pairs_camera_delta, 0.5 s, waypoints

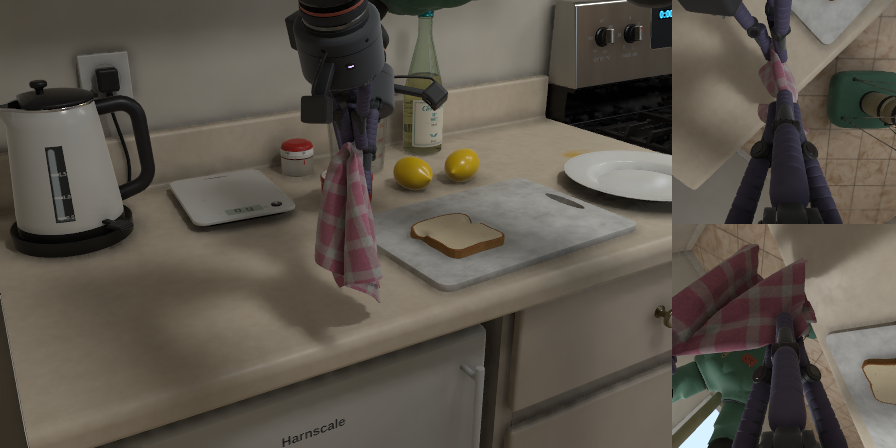R 30 -49 859, 0 98 -19, -48 16 86, 6. L 21 -96 774, 15 67 73, 96 -27 5, 4. Camera 443, -2 -92 -39

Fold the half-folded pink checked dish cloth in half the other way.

R: position x=-15 y=-4 z=+2 rotation rx=+5.2 ry=-4.1 rz=+1.2 grip=-3 | L: position x=-8 y=+5 z=-2 rotation rx=+1.2 ry=-6.4 rz=-2.1 grip=-4
